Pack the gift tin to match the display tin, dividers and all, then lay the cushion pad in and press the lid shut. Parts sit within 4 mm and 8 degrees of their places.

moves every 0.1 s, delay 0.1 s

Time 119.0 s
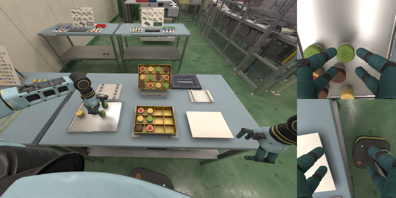C550 R607614280500600500484500401070t519457631i519543631m481543631r481457631e627553206 L425626334500600500499500400030t518523631i519477631m481477631r481524631e381553273 E515550

hold
hold
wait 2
L501500499
hold
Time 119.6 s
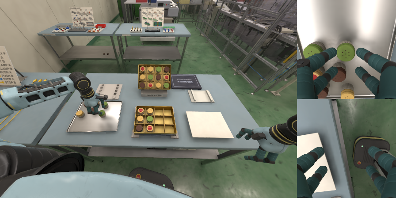C550 R607614280500600500484500401070t519457631i519543631m481543631r481457631e627553206 L425626334500600500499500400030t518523631i519477631m481477631r481524631e381553273 E515550

hold
hold
L499508500t500501500i500499500m500499500r500501500
L498516500
L498522500
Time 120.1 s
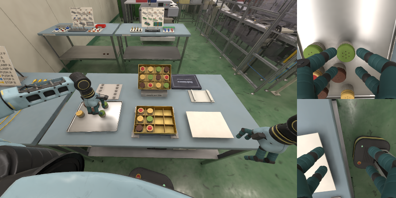C550 R607614280500600500484500401070t519457631i519543631m481543631r481457631e627553206 L425627334500600500499500400031t518523631i519477631m481477631r481524631e381554274 E515550

L499522500i500499500
L500515499
L500507499
hold
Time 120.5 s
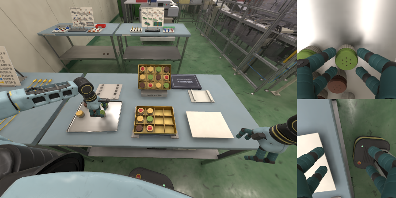C550 R607614280500600500484500401070t519457631i519543631m481543631r481457631e627553206 L424634334500600500499500400032t518524631i519476631m481476631r481524631e382554276 E515550

hold
Lt500494500i500505500m500504500r500495500
hold
Lt500494500i500505500m500504500r500495500
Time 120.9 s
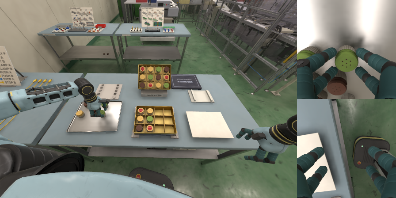C550 R607614280500600500484500401070t519457631i519543631m481543631r481457631e627553206 L424635334500600500499500400028t518521631i519478631m481478631r481522631e382554276 E515550

Lt500494500i500505500m500504500r500495500
Lt500499500i500501500m500499500r500495500
Lt500498499i500503499m500503499r500498499
Lt500494497i500509496m500509497r500493497
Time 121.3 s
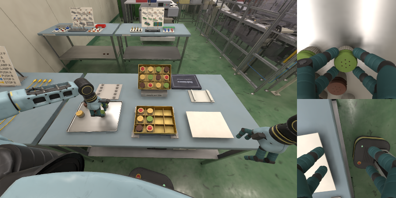C550 R607614280500600500484500401070t519457631i519543631m481543631r481457631e627553206 L424635334500600500499500400022t518518632i519480632m481479631r481518631e382554276 E515550

Lt500490496i500515494m500515495r500488495
L500498499i500515494m500515495r500486495
L500488499t500491497i500514495
L502476499i500513496r500488496
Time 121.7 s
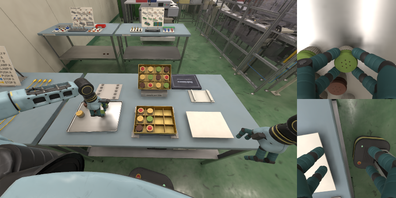C550 R607614280500600500484500401070t519457631i519543631m481543631r481457631e627553206 L424635334500600500499500400018t519516630i519482630m481482630r481517630e382554276 E515550

L512465499501500500500t500493498i500511497m500511497r500490497
L525461500t499492497i500512496m500512496r500489496
L543469500502500500500i500513496m500513496r500488496
Re500501501 L556480502503500500500m500513495e517488533
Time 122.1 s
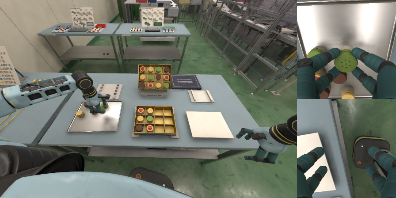C550 R607614280500600500484500401070t519457631i519543631m481543631r481457631e627553206 L430623335500600501499501400018t519516630i519482630m481482630r481517630e382553275 E515550

L565492501504500499500e524485541
L567497502504500499500
L567499501504500499500
L567499500504500499500
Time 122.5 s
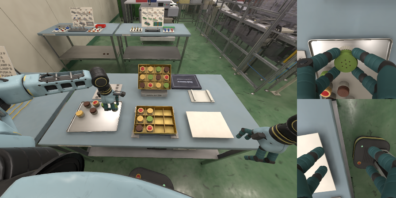C550 R607614279500600500484500401070t519457631i519543631m481543631r481457631e627553206 L451620336499600505499505400017t519516630i519482631m481482630r481517630e389549288 E515550

L567499500504500499500
L568500500503500499500e549493540
L568500501503500499500e555493537
L568500501504500499500e556495532
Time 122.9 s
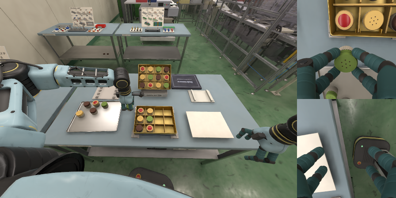C550 R607614279500600500484500401070t519457631i519543631m481543631r481457631e627553206 L475620336499600509499509400017t519516630i519482631m481482630r481517630e404545303 E515550

L567500501504500499500e558497527
L567499501504501498500e560499522
L566500501504501498500e560501517
L564502501504500498500e560503512
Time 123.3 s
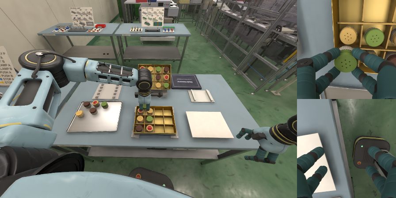C550 R607614279500600500484500401070t519457631i519543631m481543631r481457631e627553205 L498620337499599513499513401017t519516630i519482631m481482630r481517630e424544314 E515550

L553510501504500499500
L539519500503500499500
L522528500
L509531500
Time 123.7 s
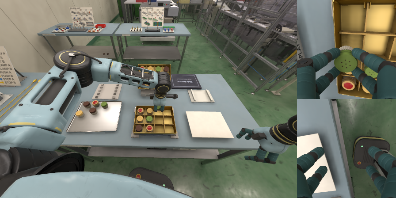C550 R607614279500600500484500401070t519457631i519543631m481543631r481457631e626553205 L516624338499599517499517401017t519516630i519482631m481482630r481517630e442545317 E515550

L501528500
L498522500
L498513500
Lt500495498i501509497m501509497r501492497
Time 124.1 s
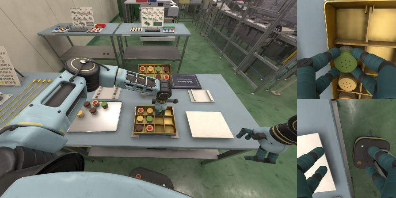C550 R607614279500600500484500401070t519457631i519543631m481543631r481457631e627553205 L517633338500599517499517401017t519516630i519482631m481482630r481517630e446551318 E515550

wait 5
L498500500
hold
hold
L498500500t499496499i501506498m501506498r501494498
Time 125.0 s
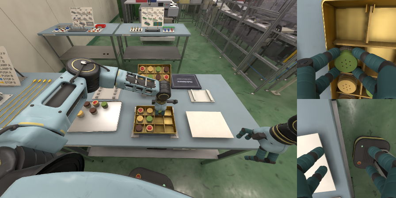C550 R607614279500600500484500401070t519457631i519543631m481543631r481457631e627553206 L517634338500598517499517402018t519516630i519482631m481482630r481517630e446552318 E515550

Lt500499500i500501500m500501500r500499500
Lt500502500i500498500m500498500r500501500
Lt500503500i500496500m500496500r500503500
Lt500504500i500496500m500496500r500503500
Lm500496500
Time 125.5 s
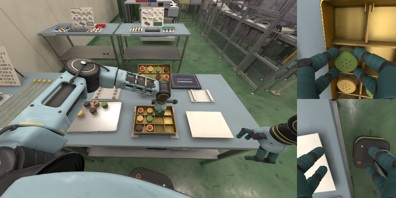C550 R607614279500600500484500401070t519457631i519543631m481543631r481457631e627553206 L517634339500598517499517402022t519519631i519481631m481481630r481520631e446552318 E515550

Lr500502500
Li500496501m500496501r500501500
L499499500m500495501
L499498500
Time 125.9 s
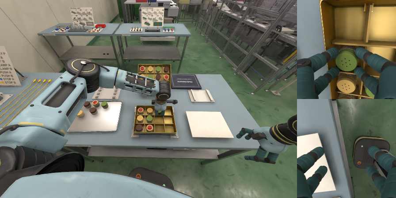C550 R607614279500600500484500401070t519457631i519543631m481543631r481457631e627553206 L517634339500598517499517402026t519522631i519480630m481480630r481522631e446552318 E515550

L499496500i500495500m500494501
L499493500
L497489500m500495501
L492482500
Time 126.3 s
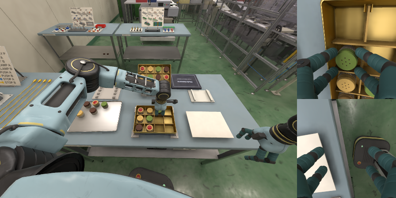C550 R607614279500600500484500401070t519457631i519543631m481543631r481457631e627553206 L517633338500598517499517402028t519522631i519478630m481477630r481522631e446551318 E515550

L482477500
L465477498499500500500t500501500i500501500m500502500
L447482498498500500500r500501500e449486493
L435490497497500500500
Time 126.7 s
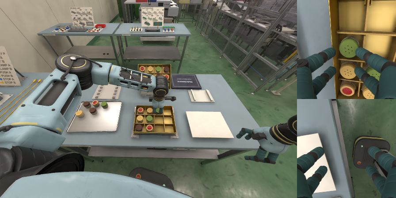C550 R607614279499600500484500401070t519457631i519543631m481543631r481457631e626553205 L512626338500598517499517402031t519522631i519475630m481474631r481522631e439548317 E515550

L430496498496500500500t499501500
L429499497496500501500
L429500497r500501500
L429500497497500501500e444501468
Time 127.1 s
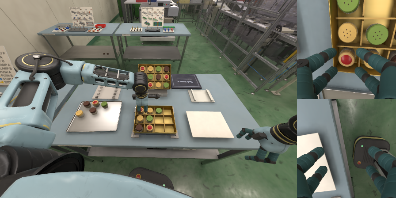C550 R607613279500600500484500401070t519457631i519543631m481543631r481457631e627553205 L489623338501599514499514401031t518523631i519476630m481476631r481523631e418545312 E515550

L429500497497500501500e446502463
L429500498496499501500e451504460
L429500497496499501500e454508456
L429501497
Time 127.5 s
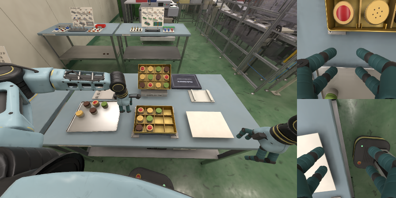C550 R607614279500600500484500401070t519457631i519543631m481543631r481457631e627553205 L465623337501599511499511401031t518523631i519476630m481476631r481524631e398547299 E515550

L429500497497500501500
L429500497497500501500
L429500497497500501500
L429500497497500501500
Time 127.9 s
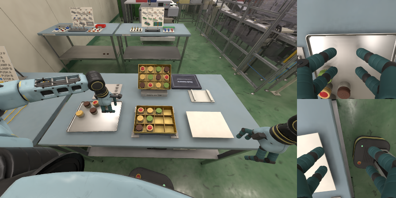C550 R607614279500600500484500401070t519457631i519543631m481543631r481457631e627553206 L441624336501600508499508400031t518523631i519476630m481476631r481524631e385551282 E515550

L429501497497500501500
L429500498497500501500
L429500498497500502500e493510470
L430501497497500502500
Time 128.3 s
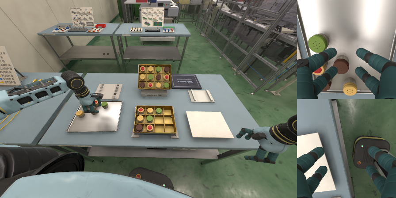C550 R607614280500600500484500401070t519457631i519543631m481543631r481457631e627553206 L417624335501600504499504400031t518523631i519476630m481476631r481524631e379555267 E515550

L435502497497500501500
L447506497
L461508498
L478507498
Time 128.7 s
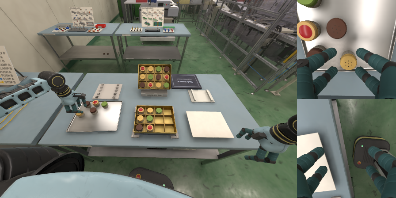C550 R607614280500600500484500401070t519457631i519543631m481543631r481457631e627553206 L395624334501600501499501400031t518523631i519476630m481476631r481524631e378557260 E515550

hold
L498500499
L500499499500500501500
hold
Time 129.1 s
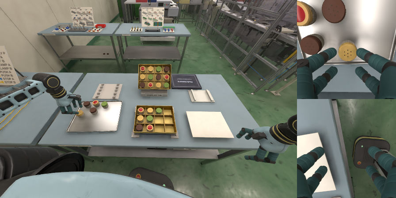C550 R607614280500600500484500401070t519457631i519543631m481543631r481457631e627553206 L389626334501600501499501400031t518523631i519476630m481476631r481524631e378557259 E515550

L501502499t500501500i500499500m500499500r500501500
L501510498
L501518498
L500522497
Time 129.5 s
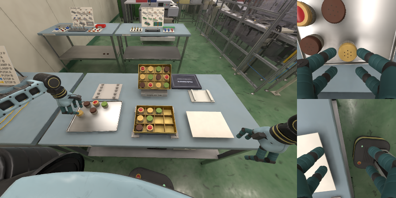C550 R607614280500600500484500401070t519457631i519543631m481543631r481457631e627553206 L389627334500600500499500400032t518524631i519476630m481476631r481524631e378557259 E515550

L500520498500499500500
L500513498
hold
hold
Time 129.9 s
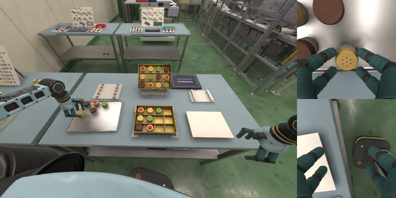C550 R607614280500600500484500401070t519457631i519543631m481543631r481457631e627553206 L389634333500600500500500400033t518524631i519476630m481476631r481524631e378557261 E515550

L500499499
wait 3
L501499499
hold
hold
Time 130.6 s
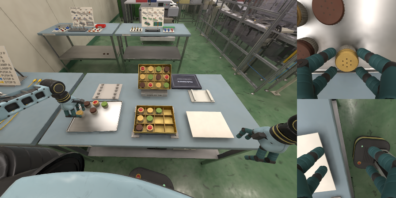C550 R607614280500600500484500401070t519457631i519543631m481543631r481457631e627553206 L389634333500600500500500400033t518524631i519476630m481476631r481524631e378557261 E515550

L501499499
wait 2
Lt500498500i500501500m500502500r500498500
Lt500495500i500504500m500505500r500496500
Lr500496500
Lt500495500m500504500r500496500
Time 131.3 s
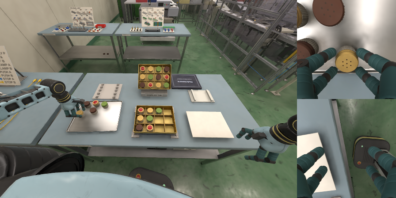C550 R607614280500600500484500401070t519457631i519543631m481543631r481457631e627553206 L390634333500600500500500400029t518522631i519477630m481477631r481523631e378557261 E515550

Lt500495500i500503500m500504500r500496500
Lt501500500i500503501m500499500r500496500
Lt500501500i500504501r500496500
Lt500496499i500503499m500505499r500497499
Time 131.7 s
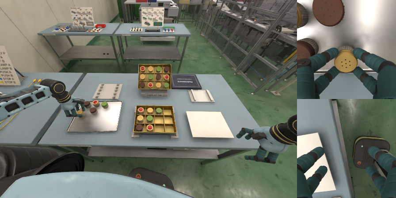C550 R607614280500600500484500401070t519457631i519543631m481543631r481457631e627553206 L390634333500600500500500400022t519518631i519480631m481480631r481519631e378557261 E515550

Lt500492498i500508497m500512497r500491497
Lt500489496i500514494m500517494r500486494
Lm500515495r500486495
L500491499
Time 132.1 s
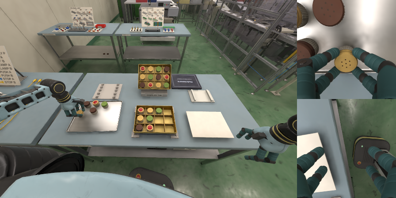C550 R607614280500600500484500401070t519457631i519543631m481543631r481457631e627553206 L390634333500600500500500400019t519516631i519482630m481482631r481517630e378557261 E515550

L500480498i500512496r500488496
L509467497
L522460495499500500500e500503496
L539465492498500500500e500502500
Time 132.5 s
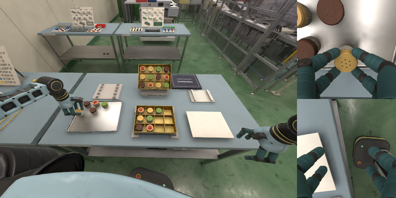C550 R607614280500600500484500401070t519457631i519543631m481543631r481457631e627553206 L390629333500600500500500400018t519516630i519482630m481482631r481516630e378557259 E515550

L553477489497500500500e502500510
L562489487497500500500
L566496486497500500500
L567499486497500500500
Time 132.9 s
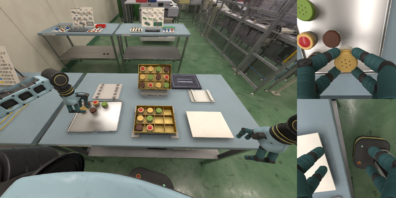C550 R607614280500600500484500401070t519457631i519543631m481543631r481457631e627553206 L406620330500600498500498400018t519516630i519482630m481482631r481516630e378557261 E515550

L567500485497501499500
L568500485497500499500
L568500485497500499500
L568500486497500499500
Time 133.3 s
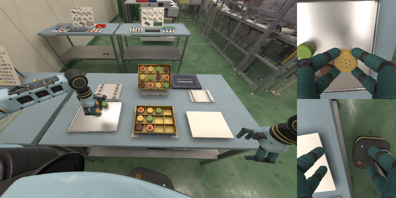C550 R607614280500600500484500401070t519457631i519543631m481543631r481457631e627553206 L429619326499600495499495400018t519516630i519482630m481482631r481516630e380554271 E515550

L568500485497500499500e528484549
L567500485497500499500
L567499485497500499500
L567499485497500499500
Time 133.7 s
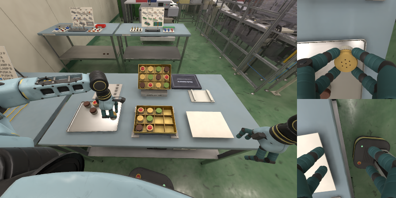C550 R607614280500600500484500401070t519457631i519543631m481543631r481457631e627553206 L453620321499600492500492400018t519516630i519482630m481482631r481516630e389548288 E515550

L567500485497500499500
L568500486497500498500e553491541
L568500486497500498500
L568500486
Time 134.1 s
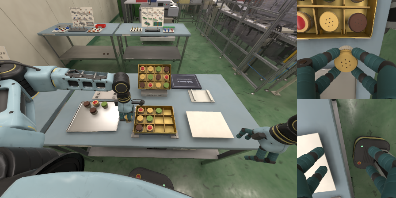C550 R607614279500600500484500401070t519457631i519543631m481543631r481457631e627553206 L476619317498599488499488401018t519516630i519482630m481482631r481516630e405545304 E515550

L567500485498500499500
L567500485498500499500
L566501485497500499500e564505516
L557507487e556506510
